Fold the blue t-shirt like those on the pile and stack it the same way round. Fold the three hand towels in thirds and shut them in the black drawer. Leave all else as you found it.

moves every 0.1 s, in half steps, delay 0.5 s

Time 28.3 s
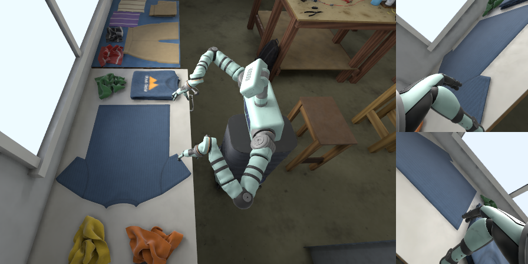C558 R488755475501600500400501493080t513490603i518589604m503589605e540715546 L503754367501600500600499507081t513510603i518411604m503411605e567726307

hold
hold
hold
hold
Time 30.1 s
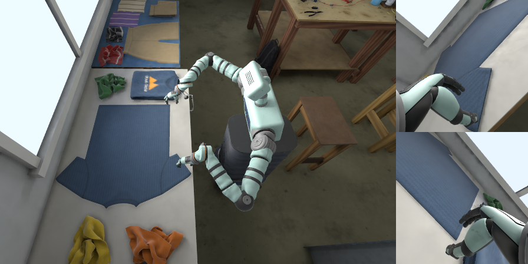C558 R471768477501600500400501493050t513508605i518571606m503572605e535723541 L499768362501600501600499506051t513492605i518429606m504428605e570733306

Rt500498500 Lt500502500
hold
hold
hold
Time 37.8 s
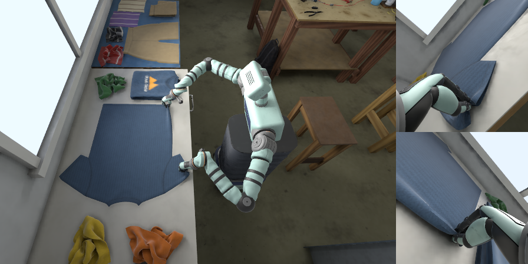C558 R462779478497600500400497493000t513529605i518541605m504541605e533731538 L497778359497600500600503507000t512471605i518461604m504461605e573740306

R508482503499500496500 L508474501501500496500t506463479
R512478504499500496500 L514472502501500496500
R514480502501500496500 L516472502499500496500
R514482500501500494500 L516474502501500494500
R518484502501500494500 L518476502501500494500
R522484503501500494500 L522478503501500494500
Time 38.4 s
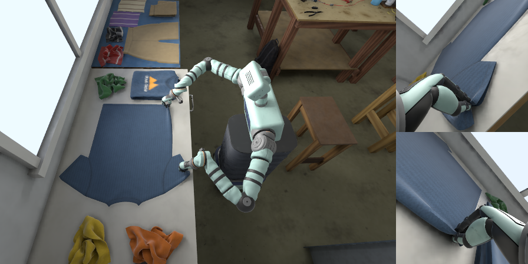C558 R462778478498600500400498493000t513529605i518541605m504542606e533730538 L498776359498600500600502507000t511470605i518462604m503461605e573738306

R526486503501500494500 L524482501501500494500
R526488503499500494500 L524484501501500494500
R526490502499500494500 L524486501
R522492501501500496500 L522488501501500496500
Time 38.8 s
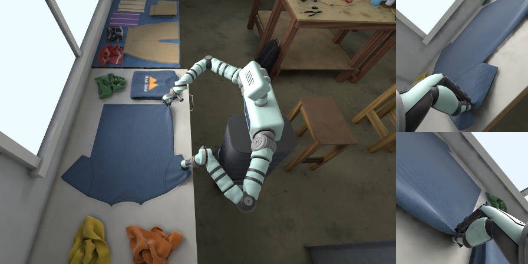C558 R464775478501600500400501493000t513529605i518540605m504542606e533727539 L501771360502600500600498507000t511470605i518462604m503461605e573734305

R514494500
L504496501
hold
hold
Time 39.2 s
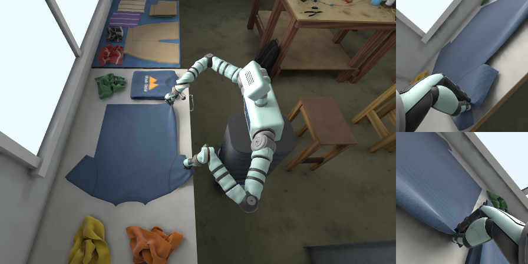C558 R469772479505600500400505493000t513529605i518540605m504542606e535725541 L505767360506600501600494507000t511470605i518462604m503461605e574729304

hold
hold
R512496502500500498500 L512494502498500498500
R522496503501500496500 L522492503499500494500
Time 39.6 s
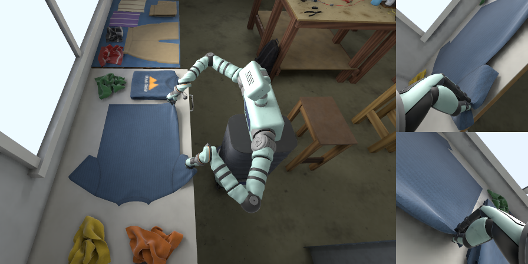C558 R472771479507600500401507493000t513529605i518540605m504542606e536723542 L508766360508600501599492507000t511470605i518462604m503461605e575727303

R528496504501500494500 L528492504501500492500
R532496504501500494500 L530492502501500492500
R534494503501500494500 L532490502501500490500
R536494503499500492500 L532490502501500490500
R536496503499500492500 L530490502499500490500
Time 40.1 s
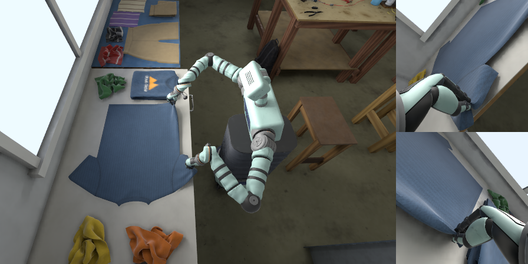C558 R473771479508600500401508493000t513529605i518540605m504542606e536723542 L509766360508600501599492507000t511470605i518462604m503461605e575726303

R536498503501500492500 L532490502500500488500
R534496505501500492500 L532490502502500488500
R536496503501500492500 L534490503501500490500
R536496503501500492500 L534488503499500490500
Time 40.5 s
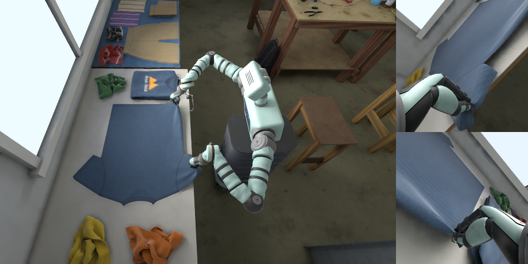C558 R480771479512599501401512493000t513529605i518540605m504542606e538722544 L515765361515599501599485507000t511470605i518462604m503461605e578722302

R534494505501500492500 L532486502499500490500
R532494504501498492500 L530488502501500490500
R530494502501498494500 L528488500501500490500
R528494502499500494500 L526490500501500492500
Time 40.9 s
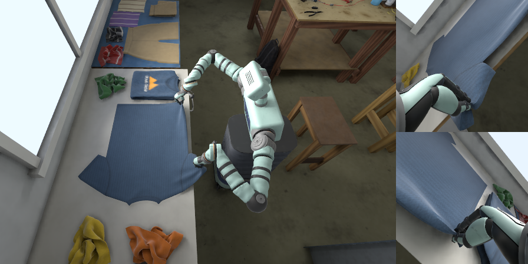C558 R487770480517598501402517493000t513529605i518540605m504542606e540720546 L522763361522597502597477507000t511470605i518462604m503461605e580718302

R524494503499500494500 L524492501501500492500
R516496502501500496500 L516494502
hold
hold
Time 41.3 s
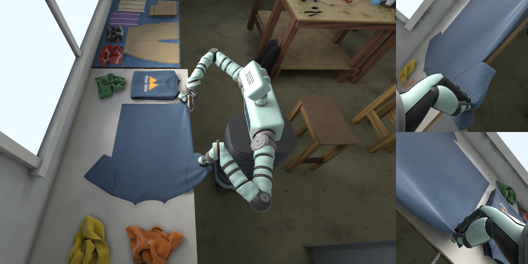C558 R495770481523597502403523493000t513529605i518540605m504542606e542718548 L529761362529596502595471507000t511470605i518462604m503461605e583713302

hold
hold
hold
R498492500 L494484499
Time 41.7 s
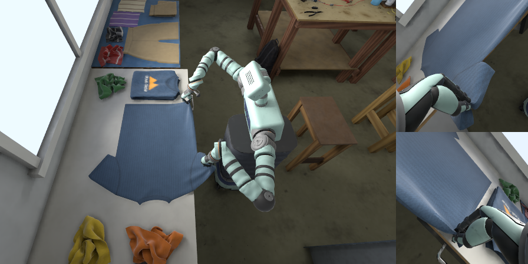C558 R500769481526596502404526493000t513529605i518540605m504542606e543717549 L533760362534594503594466507000t511470605i518463604m503461605e585710302

R496488499500500498500 L484470498500500502500
R494488499 L480466497
R494490499500500498500 L480466499500500502500
R494490501500500498500 L478466499
R492488501500500498500 L476466497500500502500
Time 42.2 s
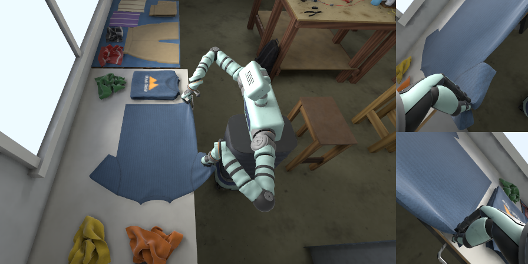C558 R500769481526596502404527493000t513529605i518540605m504542606e543717549 L533760362534594503594465507000t511470605i518463604m503461605e585710302

R490488499500500498500 L474466498500500502500
R490488499500500498500 L472468500499500504500
R490488499500500498500 L470472500
R490490499500500498500 L468474498
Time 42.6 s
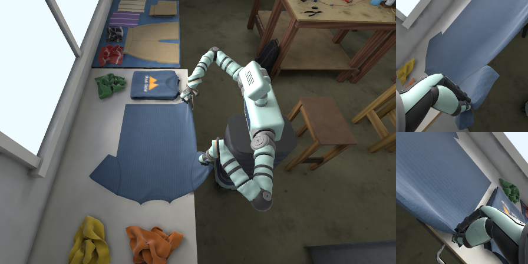C558 R498767481528596502404528493000t513529605i518540605m504542606e542717548 L529753361533594502594466507000t511470605i518462604m503461605e582711302

R490492501499500496500 L466476497
R488492500499500494500 L462476497
R486492498501500494500 L460478497500500500500
R486492498501500494500 L458478496
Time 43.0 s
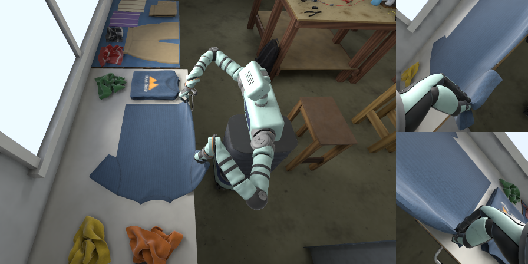C558 R496765480530595502405530493000t513529605i518540605m504542606e541716547 L522746361532595502594468507000t511470605i518462604m503461605e577711304

R486492500501500494500 L454480496500500498500e455514522
R484492500501500494500 L452480498e452518524
R484494500501500494500 L450484497e456512524
R484496500501500492500 L448488495500500500500
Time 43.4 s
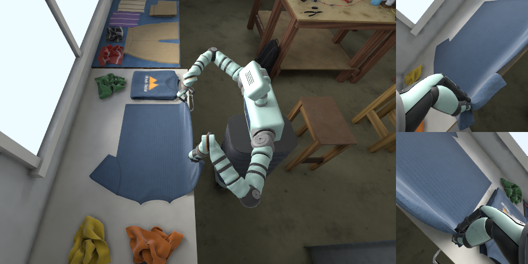C558 R493764480533594502406533493000t513529605i518540605m504542606e539716545 L514742360532595502595468507000t511470605i518462604m503461605e570712306

R484494500501500492500 L450492495
R486496498501500494500 L454498496498500498500
R486498498501500494500 L456502496
R486502500501500494500 L454506498500500498500
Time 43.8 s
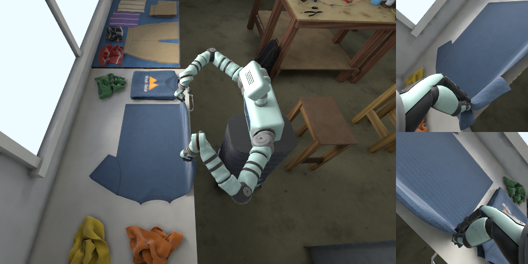C558 R489763480538592503408538493000t513529605i518540605m504542606e536715542 L502737360534594503594466507000t511470605i518462604m503461605e559715312

R486504498501500494500 L452512499500498498500
R486506498499500494500 L450516499500498498500
R488508498499500494500 L452518498500500498500
R488508500501500492500 L456520498498500498500e464526542
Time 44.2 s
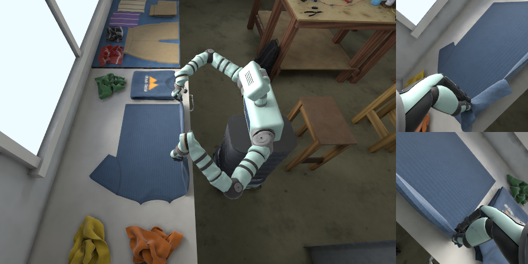C558 R485762480543590503410543493000t513529605i518540605m504542606e534715539 L492737359536593503593464507000t511470605i518462604m503461605e553716316

R488506500501500492500 L458524498498500498500
R490506499501500494500 L460526497500500498500
R490508499501500494500 L464528495
R490506499501500494500 L468530496498500500500
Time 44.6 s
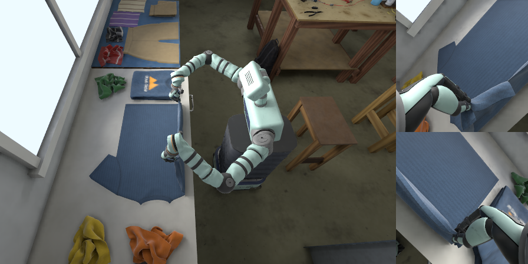C558 R482764479548588503413548493000t513529605i518540605m504542606e531716536 L481739358538592504592462507000t511470605i518463604m503461605e545718323

R492508499501500494500 L470534498
R492508499501500494500 L472536500500500500500
R492508499501500494500e487490476 L474536498500500500500
R494508499501500494500e487476474 L474536497500500500500
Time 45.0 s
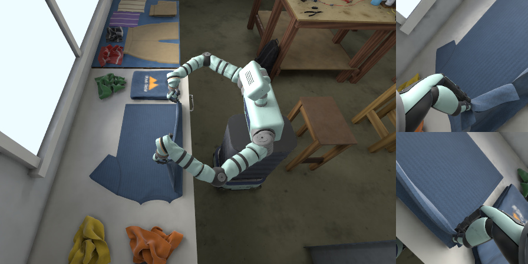C558 R479766479554584504416554494000t513529605i518540605m504542606e528716531 L470746357542591504591458507000t511470605i518463604m503461605e537723333

R494508499501500494500e490470472 L478534497500500500500
R496506499501500496500e490466470 L480532497
R498508500501500496500e492464469 L482532498498500500500
R496506501e492468469 L486532498
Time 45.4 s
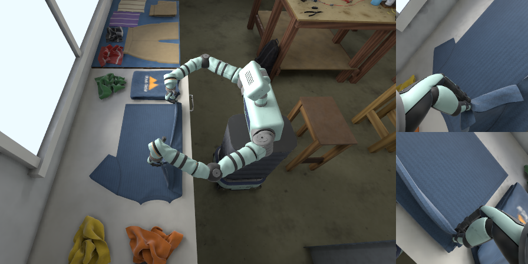C558 R476768479558582504419558494000t513529605i518540605m504542606e526717528 L463753357543590504590457507000t511470605i518463604m503461605e534725338

R495504503e493480475 L488532498500500502500
R500502502500502500500e494492483 L490530499
Re495500489 L496516499
R502498502
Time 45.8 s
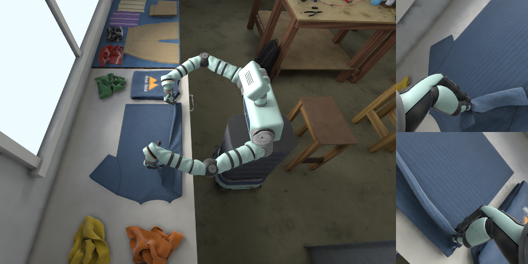C558 R475771479562578505422562494000t513529605i518540605m504542606e524708522 L457762356544590504589456507000t511470605i518463604m503461605e530727346

hold
hold
hold
hold
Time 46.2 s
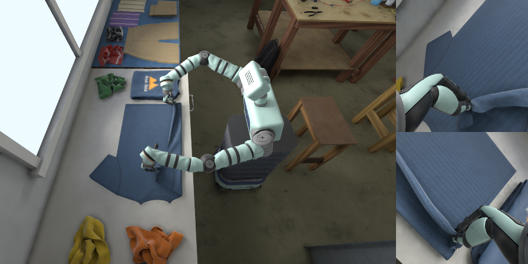C558 R474773479563578504422563495000t513529605i518540605m504542606e524704519 L453770356544590504589456507000t511470605i518463604m503461605e528728351

L508496501
L510496501
hold
L508496501
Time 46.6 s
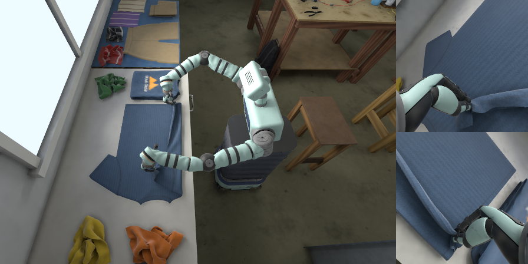C558 R474772479563578504422563495000t513529605i518540605m504542606e524704519 L453770356544590503590456507000t511470605i518463604m503461605e528728351

hold
hold
hold
hold
hold
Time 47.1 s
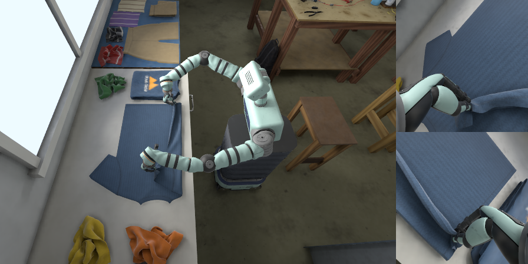C558 R474772479563578504422563495000t513529605i518540605m504542606e524704520 L453770356544590503590456507000t511470605i518463604m503461605e529728350

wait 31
R500498498499500504500 L502500500500500502500
R496500497499500510500 L498504500499500504500
R496502499498498514500 L496506501499500506500
R494502501498498514500 L496506501499500506500
R494502499498500514500 L496506499499500506500
R494504499500500516500 L494506499501500506500
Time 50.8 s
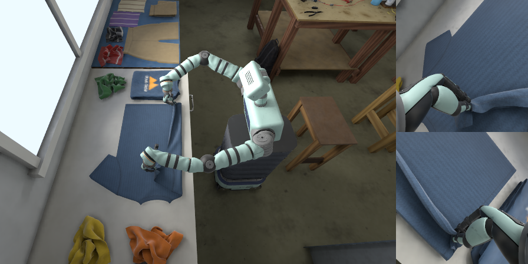C558 R473773479562579504422562495000t512529605i518540605m504542606e524704520 L453770356543590503590457507000t511470605i518463604m503461605e529729350

R494502499500500516500 L496506499501500506500
R492502499498500514500 L496506501499500508500
R494502499498500512500 L496506501
R496502499498500512500 L498504500499500504500
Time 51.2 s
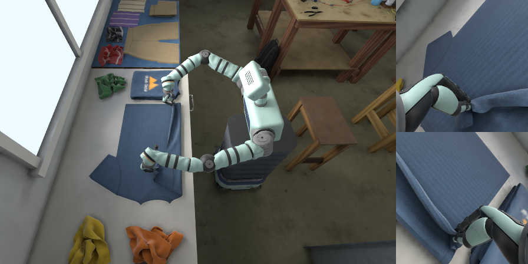C558 R471774479554584504416555493000t513529605i518540605m504542606e525704522 L451772356540592503591460507000t511470605i518462604m503461605e529729350

R498500500499500508500 L502500502
L506498501500500502500
hold
hold
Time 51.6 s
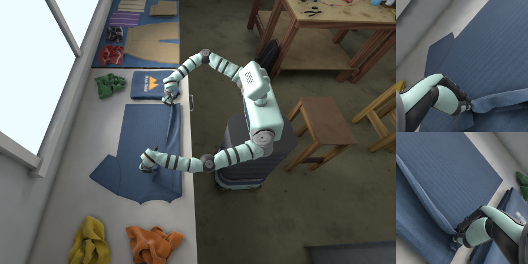C558 R469775478544590503410544493000t513529605i518540605m504542606e526705525 L448774356536593503593464507000t511470605i518462604m503461605e529730351

hold
Rt505537480i496477486m500487492 Lt506464480i496520487
Rt503526488i498487493m500495496 Lt504475488i498510494m501503496
Rt501505497i500506499m499509499 Lt502496497i500490501m500488500
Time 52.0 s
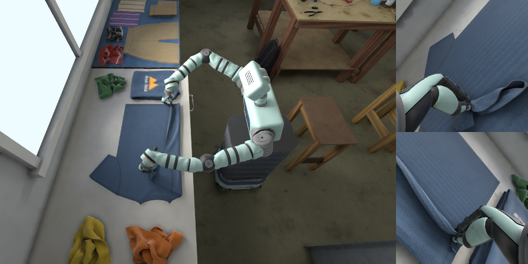C558 R468776478541591503409541493000t513529605i518540605m504542606e527705525 L448775356534594503594465507000t511470605i518462604m503461605e529731351

Rt500491500i500517501m499514500 Lt501510500i501481502m500482501
Rt500488500i499518501m499514500 Lt501513500i500482501m500485500
Rt500486500i499516499m500512500 Li499485500m500489500
Rt500494500i500506499m500506500 Lt500505501i499494500m500495500
Rt500499500i500501500m500502500
hold
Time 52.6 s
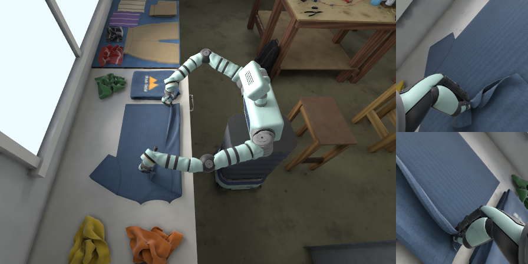C558 R468776478541591503409541493002t512531604i518545605m504547605e527705525 L448775356534594503594465507000t512468603i518457605m504454605e529731351

Ri500498500
Ri500499500
hold
hold
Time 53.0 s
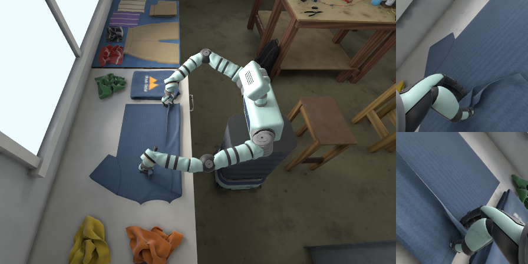C558 R468776478541591503409541493030t513518604i518561605m503560605e527705525 L448775356534594503594465507028t512481605i518440606m504440605e529731351

hold
R496490499499500508500t500496500i500504500m500504500 L500492500499500508500t500502500i500498500m500498500
R488484498500500518500t500491500i500509500m500509500 L494486501500500514500t500507500i500493500m500493500
R484480496499500522500 L492482501500500518500t500509500i500492500m500491500
R484478496499500524500 L492480501499500520500
R484478498499500520500 L490478499500500516500m500497500
R486476500498500516500 L488476500500500512500
R486472500498500516500 L488472500498500512500i500499500
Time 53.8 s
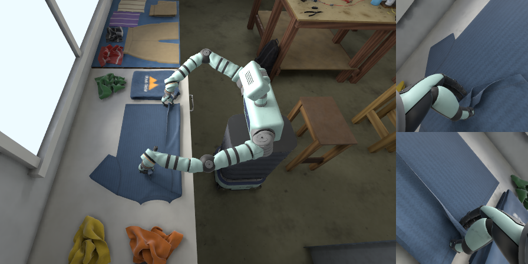C558 R467775478537593502407537493032t512517604i518562605m503562605e527704526 L447774356531595502595469507030t512482605i518439606m504439605e530732349

R488470498500500514500 L488468502498500514500
R490466499500500514500 L490466501500500514500
R490464501498500514500 L490464501500500512500
R490464501498500514500 L490462501499500510500
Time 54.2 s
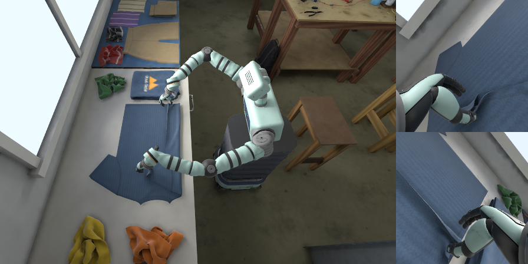C558 R462771478522598502403522493046t512510604i518569605m503569605e529702528 L443771356519598502598481507045t512490605i518432606m504431605e531732345

R494466499498500512500 L492464503499500510500
R498468500498500512500 L494466503499500510500
R500470500501500510500 L498468502499500510500
R500480498 L502478500
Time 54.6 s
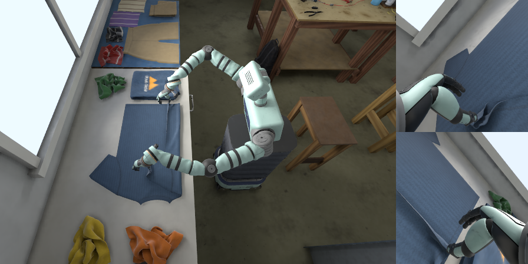C558 R459766477512599501401512493046t512510604i518569605m503569605e530701529 L440765356510599501599490507046t512490605i518432606m504431605e531731344

R502490498500500502500
L502498500
hold
hold
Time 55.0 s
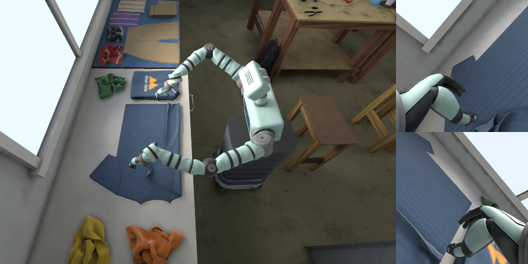C558 R457759477503600500400503493046t512510604i518569605m503569605e532698531 L437758356503600501600497507046t512490605i518431606m504431605e531728345

hold
B506501499
B516503496
B526505493
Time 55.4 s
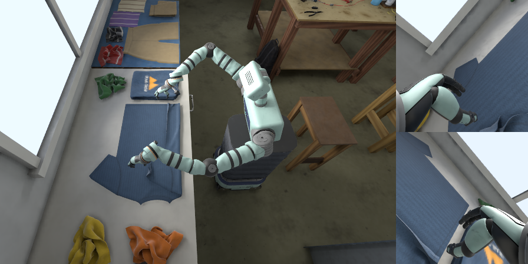C558 R457757477500600500400500492046t512510604i518569605m503569605e532697531 L436756356501600500600499507046t512490605i518431606m504431605e531728344

B536507491
B544509490
B549510488
B552510487
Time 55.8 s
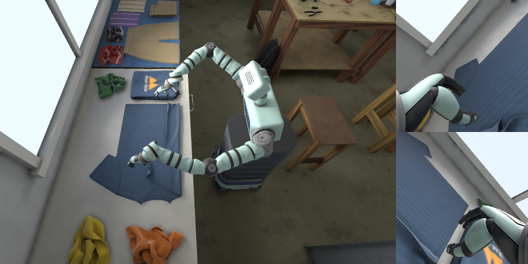C558 R456756477500600500400500493046t512510604i518569605m503569605e531697531 L435755356500600500600500507046t512490605i518431606m504431605e530728344

B553509487
B550509488
B545509489
B539508490
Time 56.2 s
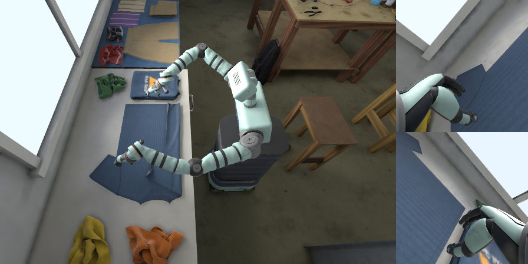C558 R439757478500600500400500496046t512510604i518569605m503569605e519698529 L415756357501600500600499504046t512490605i518431606m504431605e513728343

B530506493
B520504495
hold
hold
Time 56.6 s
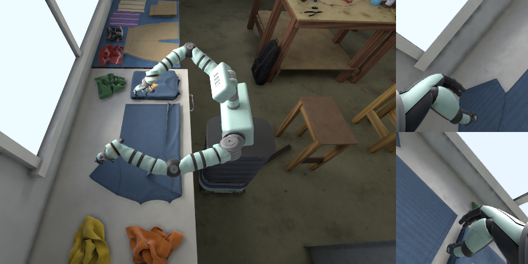C558 R419757480501600500400501499046t512510604i518569605m503569605e500697528 L390756360501600500600499500046t512490605i518431606m504431605e487728342

hold
R502498500 L506496500
hold
hold
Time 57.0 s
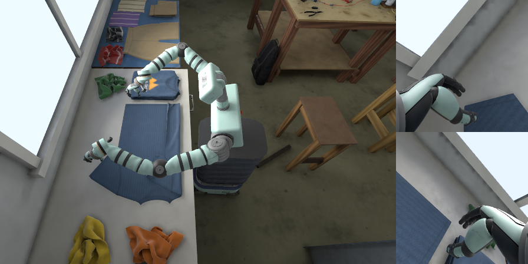C558 R408757481501600500400501502046t512510604i518569605m503569605e489697528 L377756362501600500600499498046t512490605i518431606m504431605e471728341

hold
hold
R494504494500498502500t500503500i500498500m500498500 L504504494500502502500t500498500i500502500m500502500
R483516487500496502500t500505500i500495500m500495500 L500516490500506502500t500495500i500505500m500505500
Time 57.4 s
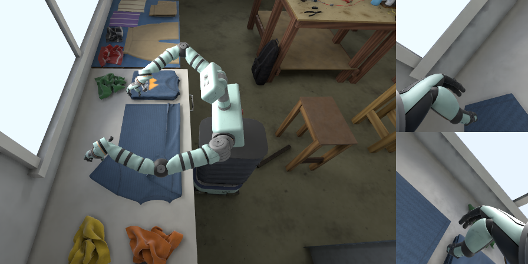C558 R409757481500600500400500501046t512510604i518569605m503569605e489697527 L378756362501600500600499498046t512490605i518431606m504431605e471728341

R477524483500494502500t500501500i500499500m501500500 L499522486500508502500
R477526483500494502500t501510499i500494499m500497499 L499524484500508502500t500496499m500502499
R481526485500494504500t500502500i500498500m500498500 L501528484500508502500t501487497i500509498m500505499
R482528489500494504500t500507499i500495499m500497499 L503528486502510504500t500499500i500501500m500501500
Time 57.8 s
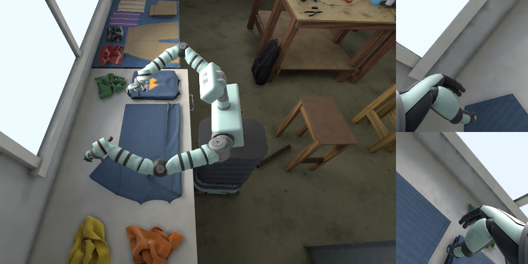C558 R409757481500600500400500501046t512510604i518569605m503569605e489697528 L378756362500600500600500498046t512490605i518432606m504431605e471728341

R484530491500494504500t500498500i500501500m500499500 L503530486502510504500i500498500
R486534493500494504500 L503534486500508502500m500498501
R488534495500496502500m500500501 L501534488500506502500t500503500
R492534498 L500534490500506502500
